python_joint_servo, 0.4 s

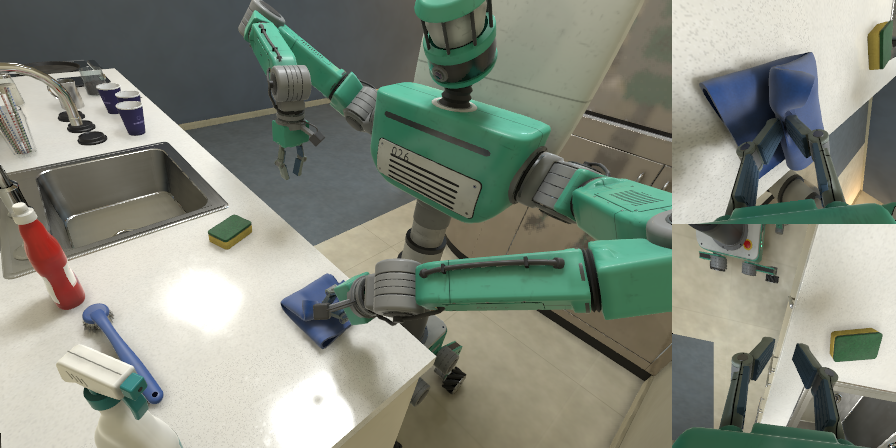R joints 140 48 59 133 -60 -76 -17, 331 -236 1058, 0 -1 -100, 100 -1 0, 24. L joints 116 36 51 110 -41 -30 37, 469 86 948, -1 -64 -77, -1 -77 64, 6. Torso joints 298. Base. Camera 794 414 1485, -56 -58 -59, -75 66 6
right.servo_j([2.452, 0.836, 1.022, 2.327, -1.056, -1.335, -0.291])
right.gripper.move(0.024)
left.servo_j([2.025, 0.621, 0.888, 1.920, -0.712, -0.528, 0.640])
left.gripper.move(0.006)
torso.move(0.298)
base.move(0.000, 0.000, 0.000)

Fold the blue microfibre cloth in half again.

left.servo_j([2.013, 0.627, 0.901, 1.920, -0.728, -0.532, 0.653])
left.gripper.move(0.031)
